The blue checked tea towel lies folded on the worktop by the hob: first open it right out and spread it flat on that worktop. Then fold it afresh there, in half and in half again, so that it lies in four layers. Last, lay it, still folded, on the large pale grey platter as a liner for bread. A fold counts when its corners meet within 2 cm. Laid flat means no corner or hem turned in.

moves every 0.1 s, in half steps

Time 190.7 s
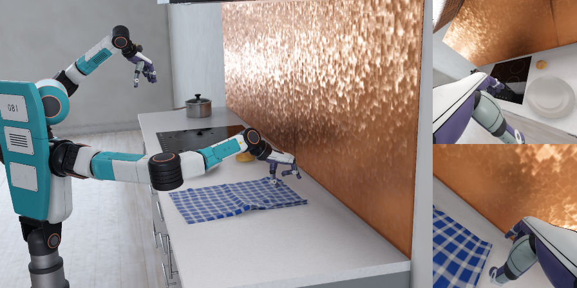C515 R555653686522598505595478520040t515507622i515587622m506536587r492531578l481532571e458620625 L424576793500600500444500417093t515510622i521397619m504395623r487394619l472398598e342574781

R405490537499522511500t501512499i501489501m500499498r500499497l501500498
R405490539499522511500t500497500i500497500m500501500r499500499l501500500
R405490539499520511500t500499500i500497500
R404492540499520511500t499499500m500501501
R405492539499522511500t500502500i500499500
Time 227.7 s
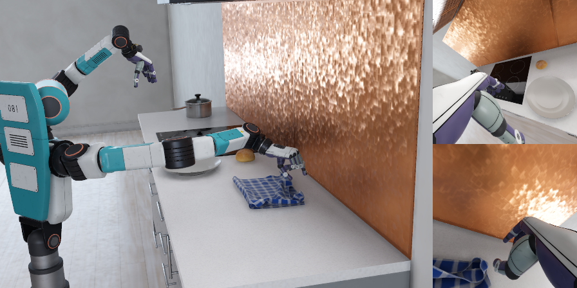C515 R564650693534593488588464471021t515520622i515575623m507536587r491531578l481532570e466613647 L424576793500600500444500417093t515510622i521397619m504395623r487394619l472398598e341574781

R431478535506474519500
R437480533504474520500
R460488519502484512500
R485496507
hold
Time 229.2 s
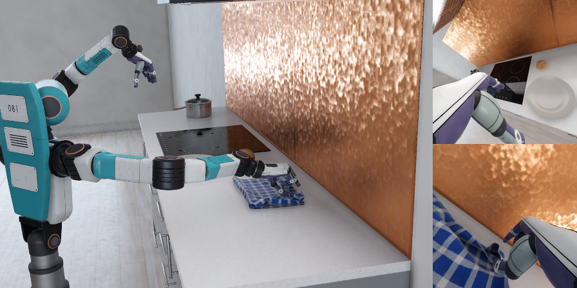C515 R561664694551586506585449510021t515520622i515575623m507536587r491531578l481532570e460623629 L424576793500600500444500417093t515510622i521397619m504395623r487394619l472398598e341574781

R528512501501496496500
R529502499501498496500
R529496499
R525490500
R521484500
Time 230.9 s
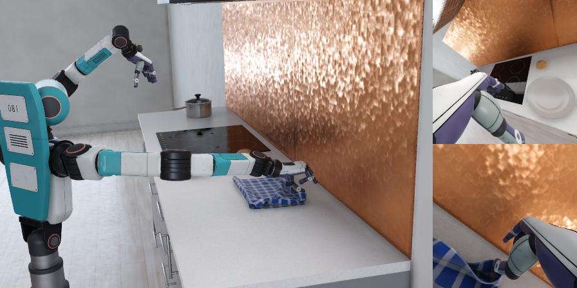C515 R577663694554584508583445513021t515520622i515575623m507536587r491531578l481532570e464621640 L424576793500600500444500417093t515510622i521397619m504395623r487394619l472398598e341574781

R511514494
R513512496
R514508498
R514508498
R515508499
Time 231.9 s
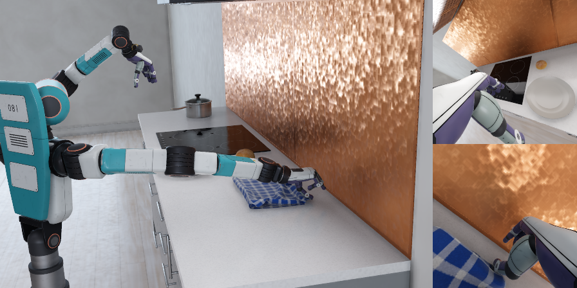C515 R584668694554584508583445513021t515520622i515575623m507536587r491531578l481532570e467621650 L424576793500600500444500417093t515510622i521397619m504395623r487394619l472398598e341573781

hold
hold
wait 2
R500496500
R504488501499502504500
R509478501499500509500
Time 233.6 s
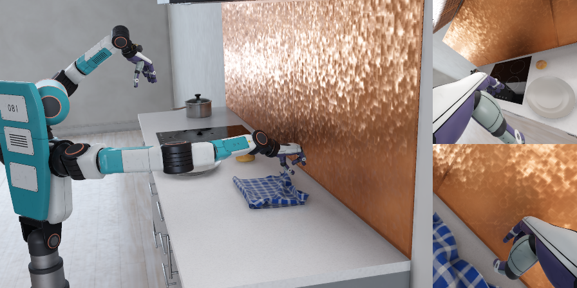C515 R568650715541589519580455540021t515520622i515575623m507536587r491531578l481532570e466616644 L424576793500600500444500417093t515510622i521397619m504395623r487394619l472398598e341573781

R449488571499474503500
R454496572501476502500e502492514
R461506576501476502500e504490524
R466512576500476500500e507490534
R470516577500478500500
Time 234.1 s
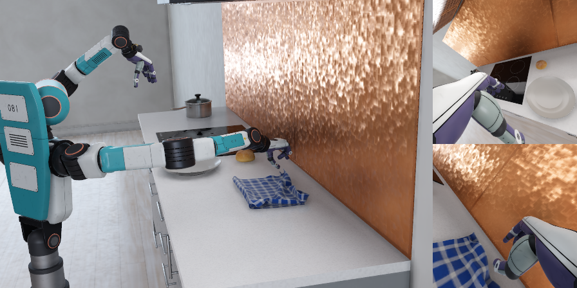C515 R557651736535590527569456557021t515520622i515575623m507536587r491531578l481532570e467614649 L424576793500600500444500417093t515510622i521397619m504395623r487394619l472398598e341573781

R470516577500478500500
R468516576500478500500
R470514571503480501500
R483508543503488501500
R494502513500496500500
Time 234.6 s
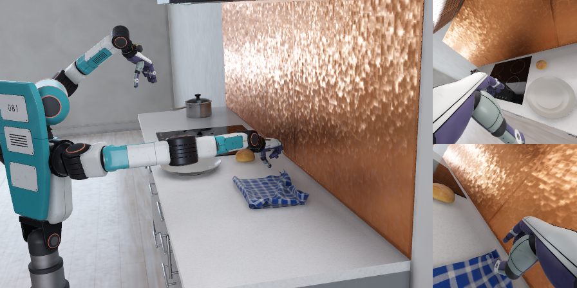C515 R551655752529590533560456567021t515520622i515575623m507536587r491531578l481532570e468615660 L424576793500600500444500417093t515510622i521397619m504395623r487394619l472398598e341573781

hold
hold
R500498500
hold
R489496491500506500500t500497500i500503500
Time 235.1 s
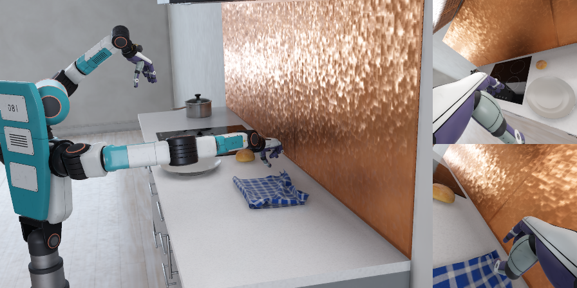C515 R551655752530590532560456567021t515520622i515575623m507536587r491531578l481532570e468615660 L424576793500600500444500417093t515510622i521397619m504395623r487394619l472398598e341573781

R470494474498514501500
R459490463499518503500
R452488457499522503500
R447486452499526503500i500501500
R446490450499528503500
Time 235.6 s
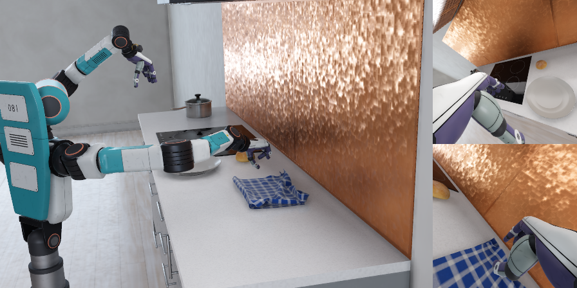C515 R538652741534591525573458554025t515517622i515578623m507536587r491531578l481532570e466615645 L424576793500600500444500417093t515510622i521397619m504395623r487394619l472398598e341573781

R447496448497530503500
R451506446497530505500
R456514447497530505500
R455522445496530508500
R455526445496530508500
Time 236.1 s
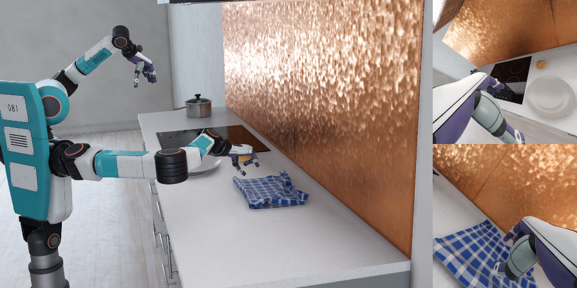C515 R525655726536592514587462531026t515517622i515578623m507536587r491531578l481532570e462619633 L424576793500600500444500417093t515510622i521397619m504395623r487394619l472398598e341573781

R457528445496530508500
R459526446496528506500
R474518466497518505500
R489508487
hold
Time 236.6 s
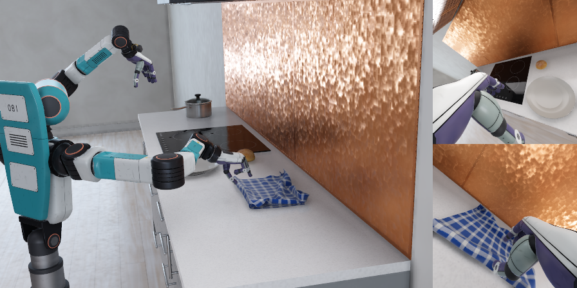C515 R518660717534594507592465517026t515517622i515578623m507536587r491531578l481532570e459622628 L424576793500600500444500417093t515510622i521397619m504395623r487394619l472398598e341573781

R500502500498500501500
R500500500
R500502500
R509518501499500509500
R517536501497500518500
R517540501497500516500
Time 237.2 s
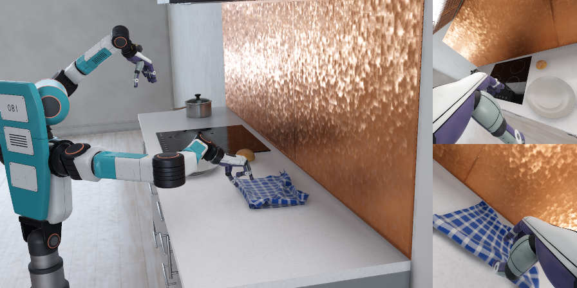C515 R520664717528596505594472517026t515517622i515578623m507536587r491531578l481532570e460621630 L424576793500600500444500417093t515510622i521397619m504395623r487394619l472398598e341573781

R510536499
R502530499499500503500
R498526501
R500514500
R500504500
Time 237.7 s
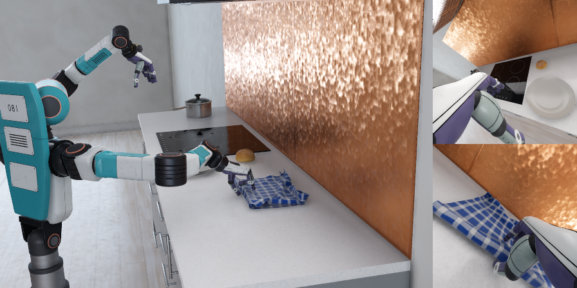C515 R521672717524597504595476518026t515517622i515578623m507536587r491531578l481532570e461621632 L424576793500600500444500417093t515510622i521397619m504395623r487394619l472398598e341573781

hold
Rt501501500i500499500
Rt501505500i500495500
Rt501507499i501493500m500500499r500500499l501500500
R499500498t501517496i501482498m500498496r500499496l501500497
Rt502527491i503472493m500498496l502499496
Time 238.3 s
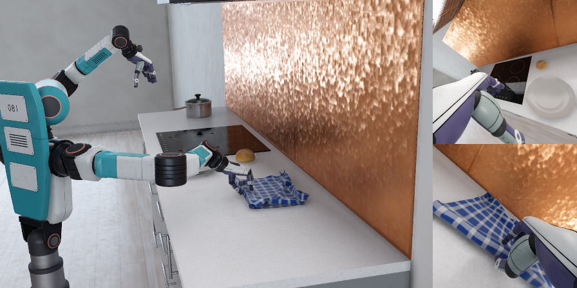C515 R521672717524597504595475518005t516530620i516564622m507535584r492531576l482532568e461622632 L424576793500600500444500417093t515510622i521397619m504395623r487394619l472398598e341573781

Rt499496501i499504500m500500502r500500501l500500502
Rt499489504i499512502
R498500501t499491503i499510502m500501502r500501502l500501503
Rt500499501i500505501m499501501
R497500499i500499500
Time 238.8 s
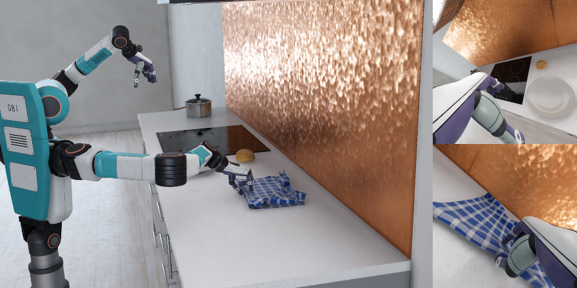C515 R521672717524597504595475518011t515527621i516570623m506536587r492532578l482532570e461622632 L424576793500600500444500417093t515510622i521397619m504395623r487394619l472398598e341573781

R497500499t500505500m500500499
Rt500500501i500499500m501500500
Rt500502500i500499500
R498500501t501510497i501490498m500499498r500499497l501500498
Rt500501500i500499500m499500500r499500500l500500501
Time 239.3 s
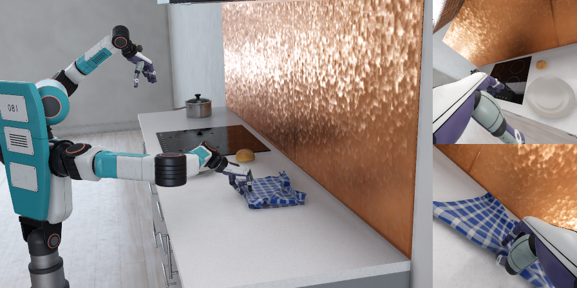C515 R521673717524597504595475518001t516534621i516563622m507536586r492531577l482532569e461622632 L424576793500600500444500417093t515510622i521397619m504395623r487394619l472398598e341573781

Rt500499500l500500501
Rt500505498i500497499m500500499r500500499l501500500
Rt501515495i502485497m500498496r501499496l502499496
Rt502518493i503482495
R497500499t503520491i504478492m500498496r500499496l502499496
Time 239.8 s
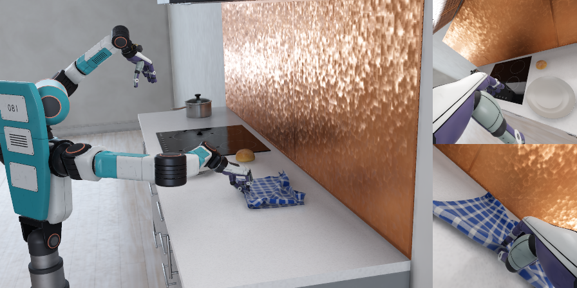C515 R521673717524597504595475518000t516541618i517557621m506535583r492531575l483531567e461622632 L424576793500600500444500417093t515510622i521397619m504395623r487394619l472398598e341573781

Rt502519491i503479492m501498496r500499496l502500496
Rt502519491i504480492m501499496r500499496l501499496
R497502499t503523489i505476489m500499496r500499496l501499496
Rt502521491i504478491m500499496r500499496l500500497
R497502499t501517494i503482493m500499496r500499496
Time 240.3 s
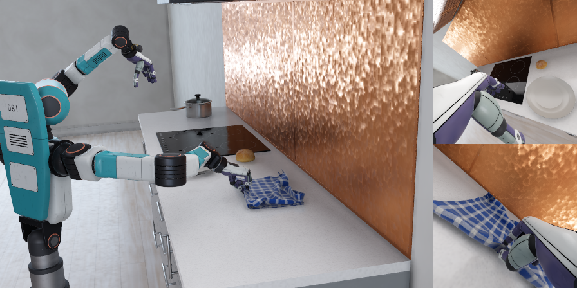C515 R520673717524597504595475518000t516543619i516558621m506533578r492529569l484530560e461622631 L424576793500600500444500417093t515510622i521397619m504395623r487394619l472398598e341573781

Rt502518493i504480493m500499496r500499496l500501498
Rt503523488i505473488m500499496r500499496l500501498
R500502500t503525487i506471487m500499496r500500496
R500504500i506470486m501499496l500500499
Rm501499496
Rm500500496r500501498
Rl501500500
hold
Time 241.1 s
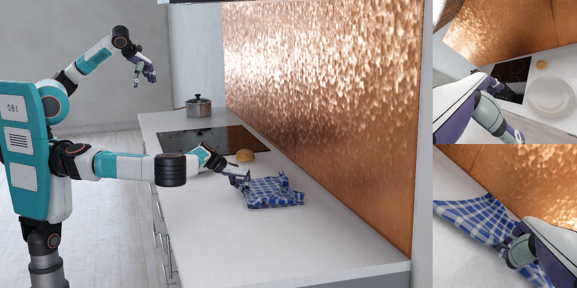C515 R520673717524597504595475518000t516545620i516559622m507533570r493529564l483531557e461622631 L424576793500600500444500417093t515510622i521397619m504395623r487394619l472398598e341573781

hold
hold
R499492498
R497480499
R494470500
R489464499
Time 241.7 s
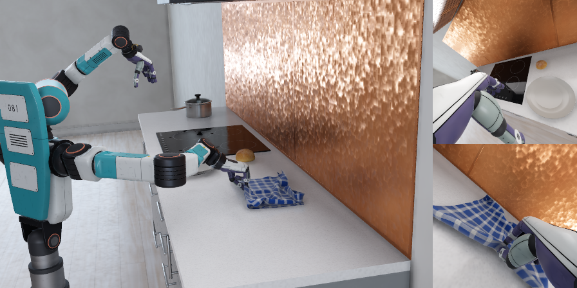C515 R519669717524597504595475518000t516545620i516559622m507533570r493529564l483531557e461622631 L424576793500600500444500417093t515510622i521397619m504395623r487394619l472398598e341573781

R487460498
R489460497
R492474496
hold
R498498501
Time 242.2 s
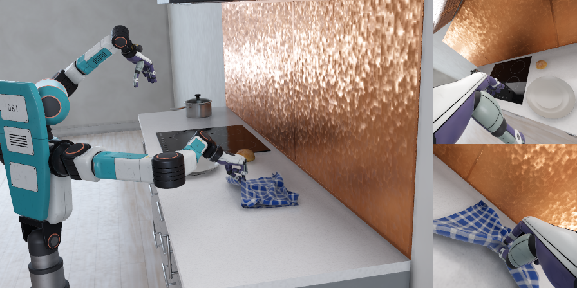C515 R517662716524597504595475518000t516545620i516559622m507533570r493529564l483531557e460621629 L424576793500600500444500417093t515510622i521397619m504395623r487394619l472398598e341573781

hold
hold
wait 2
R496480499500502500500
R492462501
R488456502500504500500
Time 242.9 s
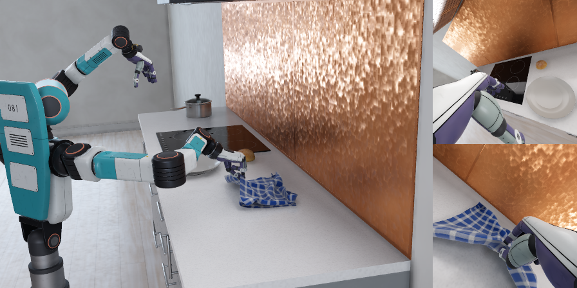C515 R516658716524597504595475517000t516545620i516559622m507533570r493529564l483531557e460621629 L424576793500600500444500417093t515510622i521397619m504395623r487394619l472398598e341573781

R487456500500504500500
R487456500500504500500
R487456500500506500500
R484458501500506500500
R480460502500506500500
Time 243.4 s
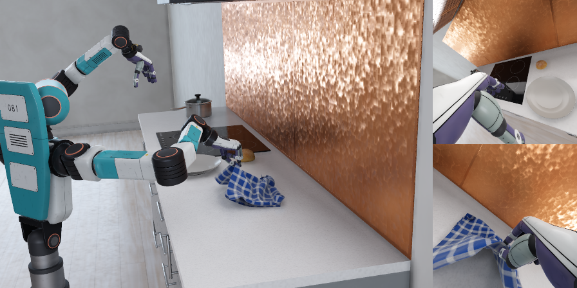C515 R513646717524597503596475512000t516545620i516559622m507533570r493529564l483531557e461619631 L424576793500600500444500417093t515510622i521397619m504395623r487394619l472398598e341573781

R480460502500508500500
R482464502500508500500
R488478502
R494492500
hold
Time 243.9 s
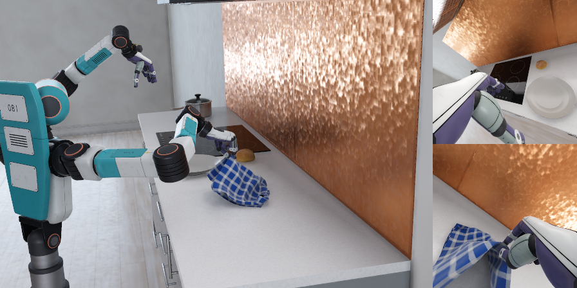C515 R509639717525597502597475508000t516545620i516559622m507533570r493529564l483531557e462617633 L424576793500600500444500417093t515510622i521397619m504395623r487394619l472398598e341573781

hold
R500498500
hold
hold
R473506500499514498500
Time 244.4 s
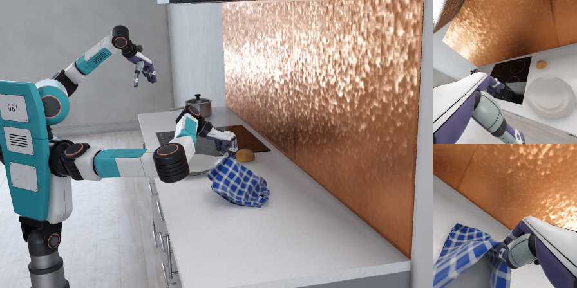C515 R509639717525597502597475508000t516545620i516559622m507533570r493529564l483531557e462617634 L424576793500600500444500417093t515510622i521397619m504395623r487394619l472398598e341573781

R444514503501528496500
R437520508500530494500e510482539
R440526511498530494500
R445532513498530494500
R449540519499528496500e515482565
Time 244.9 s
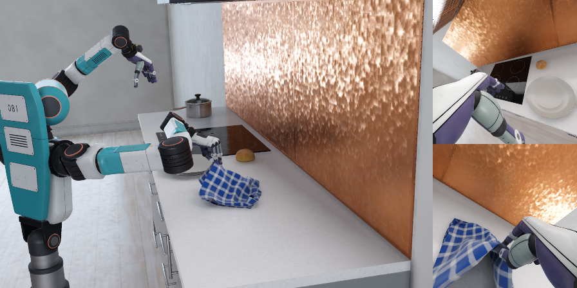C515 R494646719529595494594470482000t515545620i516559622m507533570r493529564l483531557e465613644 L424576793500600500444500417093t515510622i521397619m504395623r487394619l472398598e341573781

R454542521499526498500t504525486e509458566
R460542519499524498500e503440566
R466542517497522497500e499446574
R468546519497520497500e497460577
R471546520499520496500e497474575
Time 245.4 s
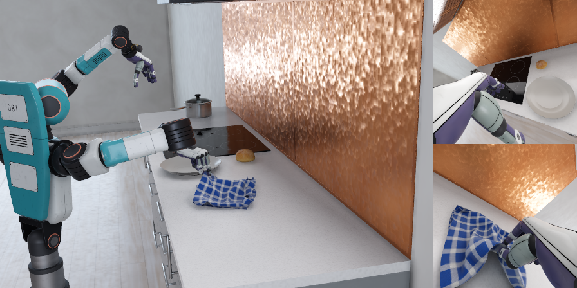C515 R484658724531594486586466462000t515545620i516559622m507533570r493529564l483531557e466601664 L424576793500600500444500417093t515510622i521397619m504395623r487394619l472398598e341573781

R471542520499518496500e496488573
R476540516499512498500e496502560
R480540515497508499500e497504549
R482538514497508499500e494504552
R483534514499508498500e494506546
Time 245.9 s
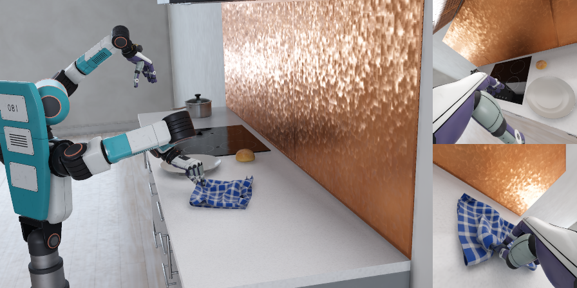C515 R478670729532593481580463453000t515545620i516559622m507533570r493529564l483531557e465600680 L424576793500600500444500417093t515510622i521397619m504395623r487394619l472398598e341573781

R488522508499504498500e497506528
hold
R500500500
hold
hold
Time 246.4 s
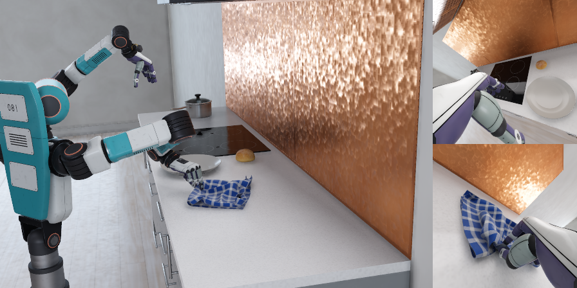C515 R476672730532592480579462452000t515545620i516559622m507533570r493529564l483531557e465601684 L424576793500600500444500417093t515510622i521397619m504395623r487394619l472398598e341573781

hold
R499496496
R498484488501492502500
R497474478503486503500
R494472468504482505500
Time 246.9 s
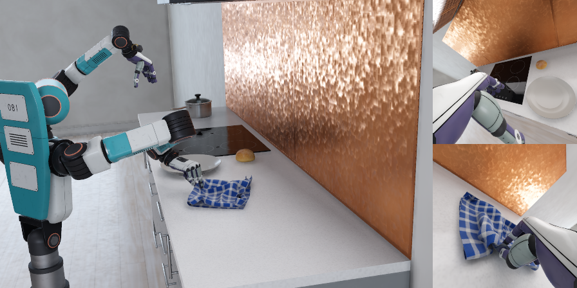C515 R476669728532593483582464456000t515545620i516559622m507533570r493529564l483531557e465600678 L424576793500600500444500417093t515510622i521397619m504395623r487394619l472398598e341573781

R493478465502480506500
R493488460501478504500
R492496456501476504500
R492500454501478504500
R490504457501480504500
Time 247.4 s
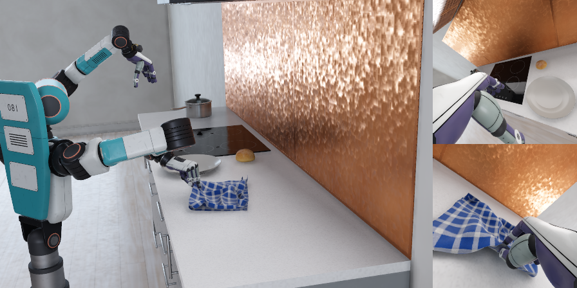C515 R474667717531595491591468473000t515545620i516559622m507533570r493529564l483531557e466602657 L424576793500600500444500417093t515510622i521397619m504395623r487394619l472398598e341573781

R491510465501482504500e496542428
R493516471499486504500e496550436
R495518472499488504500e492552444
R496518474501490502500e491546446
R497510484501494502500
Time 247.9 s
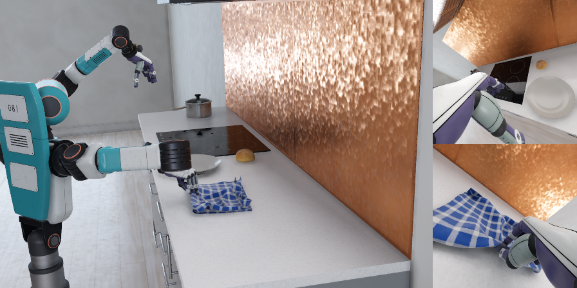C515 R472671709528596496595472486000t516545620i516559622m507533570r493529564l483531557e464615640 L424576793500600500444500417093t515510622i521397619m504395623r487394619l472398598e341573781

R498504494
hold
hold
hold
R502498499
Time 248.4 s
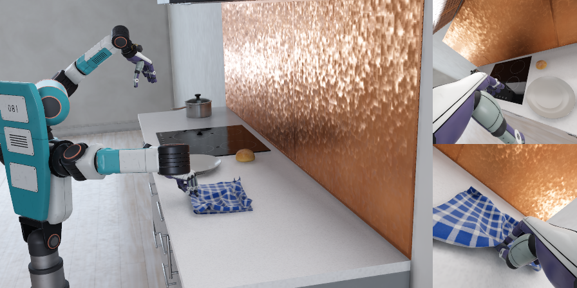C515 R472672708527596496595472487000t516545620i516559622m507533570r493529564l483531557e464616638 L424576793500600500444500417093t515510622i521397619m504395623r487394619l472398598e341574780

Rt503518490i505475490m500500502r499500501l500500502
R500496500t501498499i501494498m500501507r499499505l501499505
R500496500t500480502i499512501m500502510r499501510l500500508e499510496 Le501500502
R500496500t500475502i499518501m500503513r499501507l499502511
R501498497t499478502i499518502r500501504
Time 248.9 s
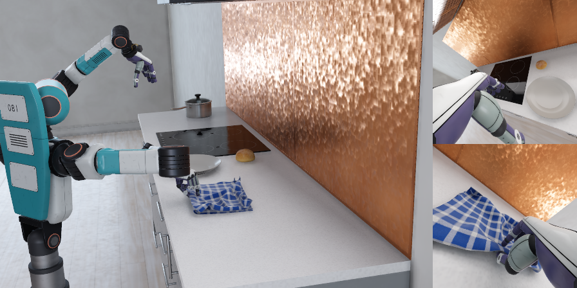C515 R472671708527596496595472487007t516529621i516568622m507535581r492530573l482531565e464617638 L424576793500600500444500417093t515510622i521397619m504395623r487394619l472398598e341574781

Rt499490501i499508501m500501505r500501503
R500496500m500501503r500501503
R500494500l501501502
Ri500499500
R499496498
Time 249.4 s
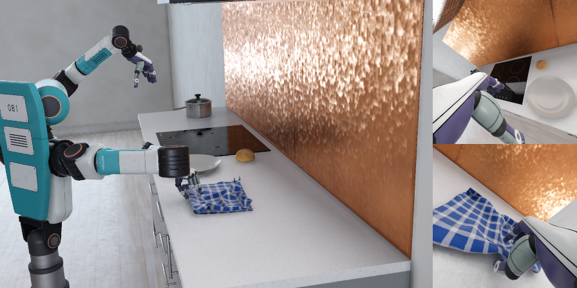C515 R472670708527596496595472487022t515519622i515576623m507536587r492531578l482533570e463617637 L424576793500600500444500417093t515510622i521397619m504395623r487394619l472398598e341574781

R499494498l500500501
R502482499
R509466501500498500500
R522456516502494506500
R538452532502488512500
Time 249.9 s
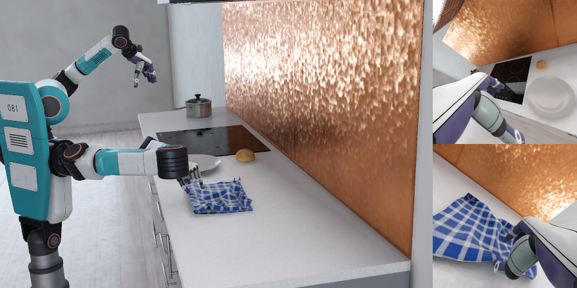C515 R475664710526597497596474489022t515519622i515576623m507536587r492531578l481532570e463617635 L424576793500600500444500417093t515510622i521397619m504395623r487394619l472398598e341574781

R548456545501484515500
R553466554501484515500
R560482562500484513500
R564498568499484511500
R565508569501486510500
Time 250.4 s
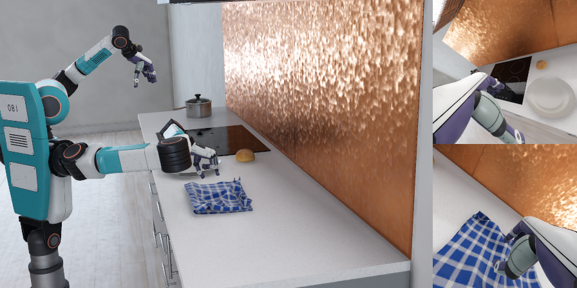C515 R490657725513599499599487503022t515519622i515576623m507536587r492531578l481532570e464612642 L424576793500600500444500417093t515510622i521397619m504395623r487394619l472398598e341574781

R565510569501486510500
R566510569499486509500
R566510569501486508500e509480566
R565510571501486510500e506482565
R561508564501488508500e505488566
